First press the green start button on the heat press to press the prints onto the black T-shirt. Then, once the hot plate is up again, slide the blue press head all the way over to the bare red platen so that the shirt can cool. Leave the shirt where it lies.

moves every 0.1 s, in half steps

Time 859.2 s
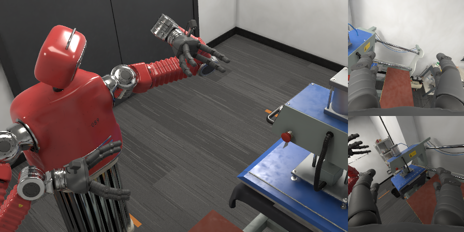C539 R443713449595515527520537409126t518426647i518574647m482574647r482426647e333760406 L508682524558519421429465439126t518574647i518426647m482426647r482574647e507731614

R498498501 L498498501
L501500504500498503500
L507508512500496506500
L518522521500494513500
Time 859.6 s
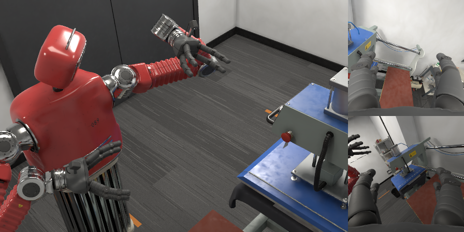C539 R443714449595515527520537409126t518426647i518574647m482574647r482426647e333760407 L509683526559521422431463438126t518574647i518426647m482426647r482574647e507732614

L528538534501490520500
L535548541501486523500
L539552546502484524500e489556496
L539554546502484524500e476548521
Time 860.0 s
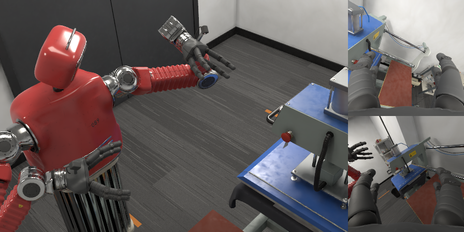C539 R443714449595515527520537409126t518426647i518574647m482574647r482426647e333760407 L517694534561531427443453432126t518574647i518426647m482426647r482574647e506744610

L539554546502484524500e469542531
L540556547502484524500e466544531
L540556547502484524500e466544531
L541560546502484524500e460540536
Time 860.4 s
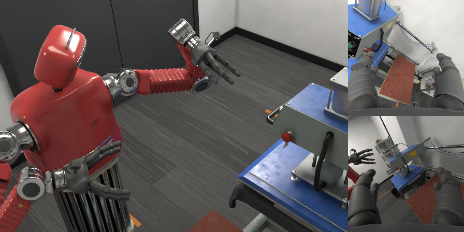C539 R443714449595515527520537409126t518426647i518574647m482574647r482426647e333760407 L524705543562541433458446428126t518574647i518426647m482426647r482574647e499754616

L541562546502484524500e459538535
L541562549502484524500e457534533
L543566550501484526500e453532534
L544566549502486524500e456530529
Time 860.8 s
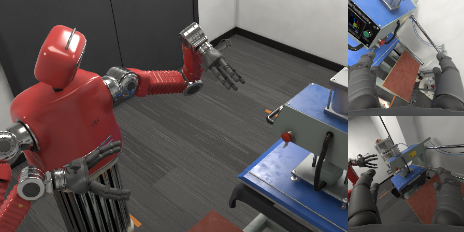C539 R443713449595515527520537409126t518426647i518574647m482574647r482426647e333760407 L534721554560553441478439423126t518574647i518426647m482426647r482574647e490762623

L545570551502486524500e460530521
L544570549502486524500e459524526
L545572551502484524500e462520524
L547572552501484523500e468524511
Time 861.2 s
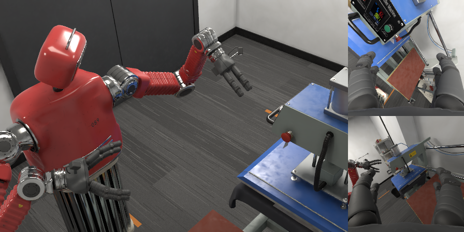C539 R443714449595515527520537409126t518426647i518574647m482574647r482426647e333760407 L543736565556564447497438422126t518574647i518426647m482426647r482574647e482767628

L548576554501484523500e474524503
L548578551502486524500
L551582554502484524500
L548578554501484523500
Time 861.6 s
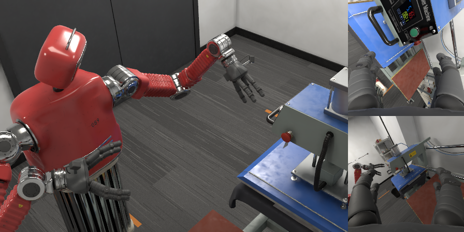C539 R443714449595515527520537409126t518426647i518574647m482574647r482426647e333760407 L553753576549573453515439422126t518574647i518426647m482426647r482574647e477771628

L547578552501486523500
L538560542501490517500
L526542528502492512500
L513520515501494507500
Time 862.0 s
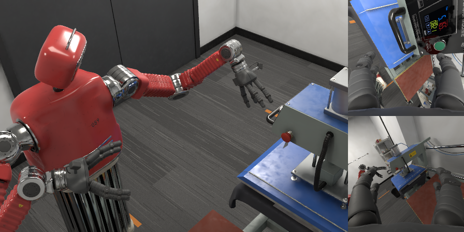C539 R443714449595515527520537409126t518426647i518574647m482574647r482426647e333760407 L560766583543579456527442423126t518574647i518426647m482426647r482574647e475772629

L504506507
hold
hold
hold
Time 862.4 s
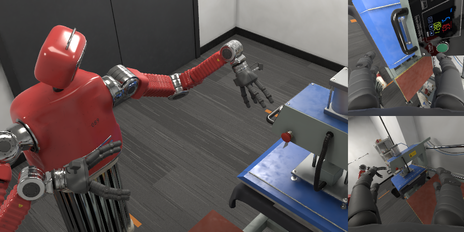C539 R443714449595515527520537409126t518426647i518574647m482574647r482426647e333760407 L560766584543579456528442423126t518574647i518426647m482426647r482574647e475772629

hold
hold
L497492500
hold
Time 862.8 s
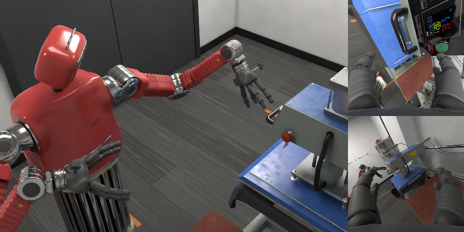C539 R443714449595515527520537409126t518426647i518574647m482574647r482426647e333760407 L560766584543579457528442423126t518574647i518426647m482426647r482574647e475772629

hold
hold
L517506489
L530516477
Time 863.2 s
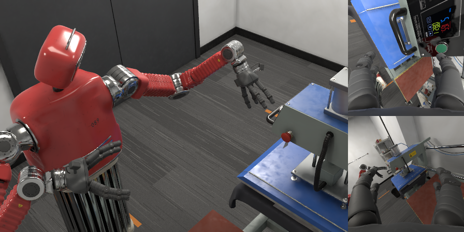C539 R443713449595515527520537409126t518426647i518574647m482574647r482426647e333760407 L562767582543579457528442423126t518574647i518426647m482426647r482574647e476772629

L532516473
L525510477
L517504483
R498496501 L511502488
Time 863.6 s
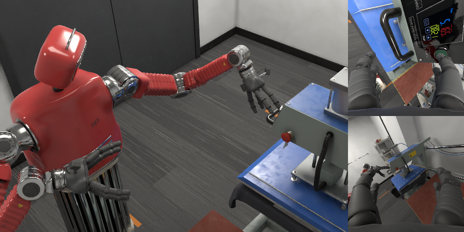C539 R443713449595515527520537409126t518426647i518574647m482574647r482426647e333760407 L566769578543579456528442423126t518573647i518426647m482426647r482574647e479770628

L508502491
hold
Lt501502499
Lt501503499
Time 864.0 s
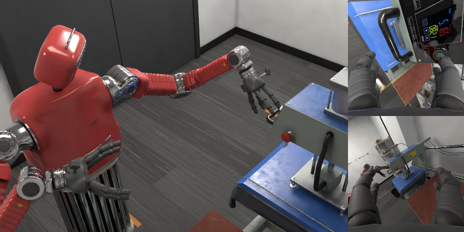C539 R443713449595515527520537409126t518426647i518574647m482574647r482426647e333760407 L567769578544578456528441424126t518572647i518426647m482426647r482574647e479770628

hold
Lt501504499
L502500499t501500499i500502500m500502500r500498500
L492494509t500496499i500506500m500506500r500494500
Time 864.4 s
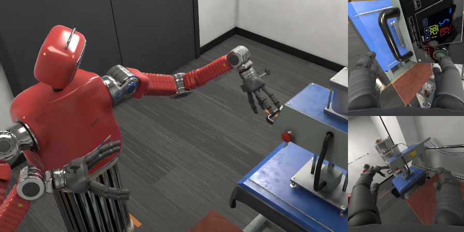C539 R443713449595515527520537409126t518426647i518574647m482574647r482426647e333760406 L567769578544578456528441424126t518572647i518427647m482427647r482573647e479771628

L481488521503498503500t500492500i500509500m500509500r500491500
L478488526498490510500t500489500i500510500m500510500r500490500
L484490527493482514500t500490500i500510500m500510500r500490500
L495496525492478515500t500493500i500510500m500510500r500490500
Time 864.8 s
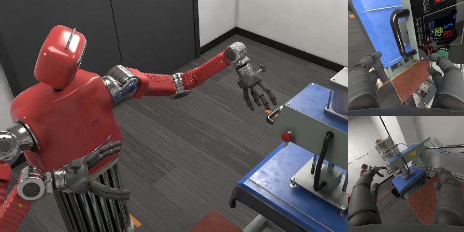C539 R443713449595515527520537409126t518426647i518574647m482574647r482426647e333760406 L563768583543579457537441428103t518559647i518440647m482440647r482560647e477771628

L507504523489476515500t500495500i500510500m500510500r500490500
L521510519489476515500t500495500i500511500m500511500r500489500
L528514518490478513500t500494500i500511500m500511500r500489500
L526510512493484511500t500493500i500511500m500511500r500489500
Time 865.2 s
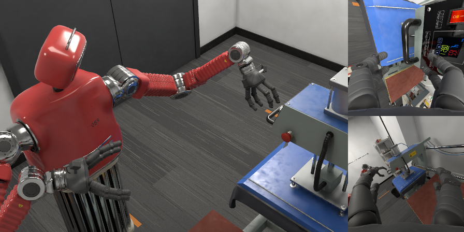C539 R443714449595515527520537409126t518426647i518574647m482574647r482426647e333760406 L567771587542581458554441440082t518552647i518454647m482454647r482546647e478771628

L518506506495490507500t500492500i500511500m500511500r500489500
L510502502t500492500i500511500m500511500r500489500
L501498502500498500500t500492500i500512500m500512500r500488500
L498496501t500492500i500511500m500511500r500489500
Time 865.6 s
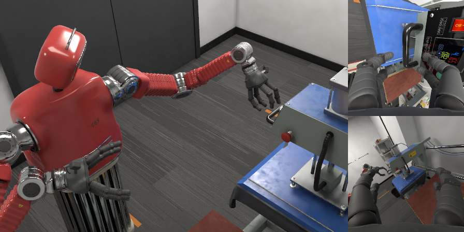C539 R443714449595515527520537409126t518426647i518574647m482574647r482426647e333760407 L569771587541581458557441443059t518542647i518467647m482467647r482533647e479770627

Lt500491500i500505500m500505500r500495500
Lt500490500i500504500m500504500r500496500
L500498500
Lt500495499i500511498m500511498r500489498
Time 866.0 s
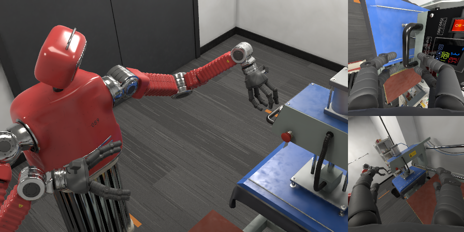C539 R443714449595515527520537409126t518426647i518574647m482574647r482426647e333760406 L569771587541581458557441443042t518531647i518473647m482473647r482527647e479770627

Lt500499500i500501500m500501500r500499500
Lt500497500i500498500m500498500r500502500
hold
hold
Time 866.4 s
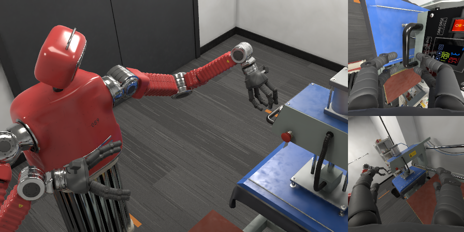C539 R443714449595515527520537409126t518426647i518574647m482574647r482426647e333760406 L569771587541581458557441443039t518528647i518473647m482473647r482527647e479770627

hold
hold
hold
hold
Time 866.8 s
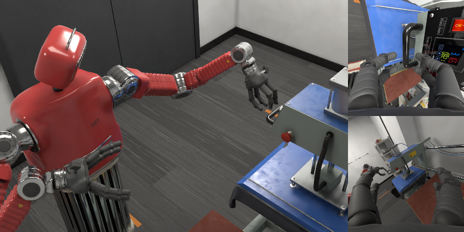C539 R443714449595515527520537409126t518426647i518574647m482574647r482426647e333760406 L569771587541581458557441443039t518528647i518473647m482473647r482527647e479770627

hold
hold
hold
hold
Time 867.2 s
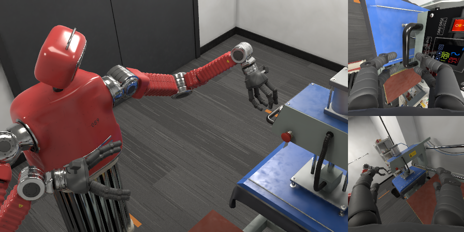C539 R443714449595515527520537409126t518426647i518574647m482574647r482426647e333760406 L569771587541581458557441443039t518528647i518473647m482473647r482527647e479770627

hold
hold
hold
hold
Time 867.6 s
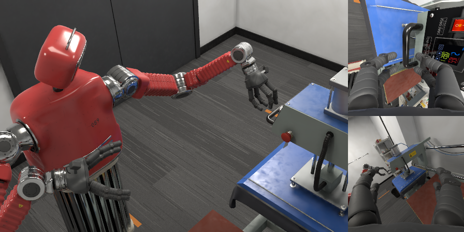C539 R443714449595515527520537409126t518426647i518574647m482574647r482426647e333760406 L569771587541581458557441443039t518528647i518473647m482473647r482527647e479770627

hold
hold
hold
hold
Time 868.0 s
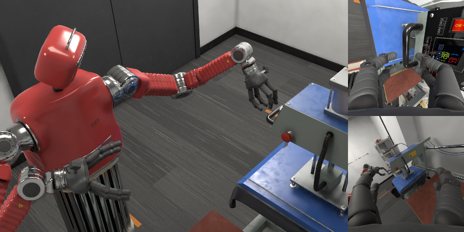C539 R443714449595515527520537409126t518426647i518574647m482574647r482426647e333760406 L569771587541581458557441443039t518528647i518473647m482473647r482527647e479770627

hold
hold
hold
hold
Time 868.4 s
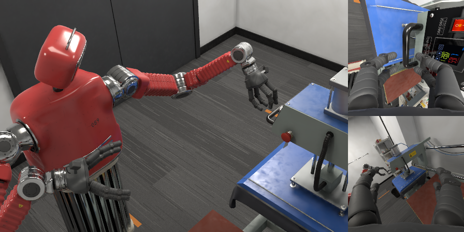C539 R443714449595515527520537409126t518426647i518574647m482574647r482426647e333760406 L569771587541581458557441443039t518528647i518473647m482473647r482527647e479770627

hold
hold
hold
hold
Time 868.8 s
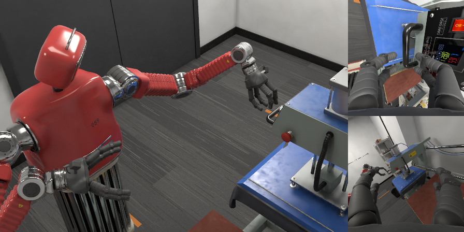C539 R443714449595515527520537409126t518426647i518574647m482574647r482426647e333760406 L569771587541581458557441443039t518528647i518473647m482473647r482527647e479770627

hold
hold
hold
hold
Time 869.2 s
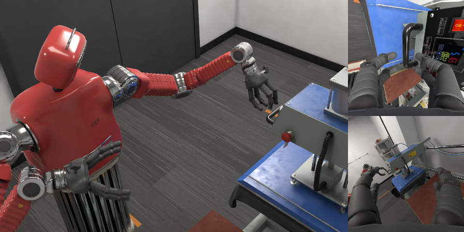C539 R443714449595515527520537409126t518426647i518574647m482574647r482426647e333760406 L569771587541581458557441443039t518528647i518473647m482473647r482527647e479770627

hold
hold
L509514492t500497500i500503500m500503500r500497500e502508490
L519532482t500495500i500505500m500505500r500495500
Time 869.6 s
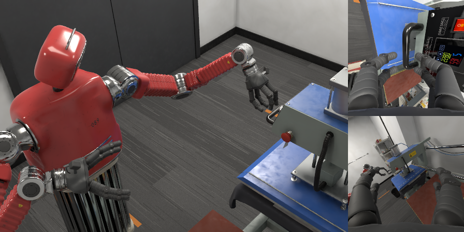C539 R443713449595515527520537409126t518426647i518574647m482574647r482426647e333760406 L570774586541581458557441443036t518526647i518474647m482474647r482526647e480770627

L522544476t500495500i500505500m500505500r500495500
L522542476t500495500i500505500m500505500r500495500
L517532483t500495500i500505500m500505500r500495500
L511520488t500495500i500505500m500505500r500495500
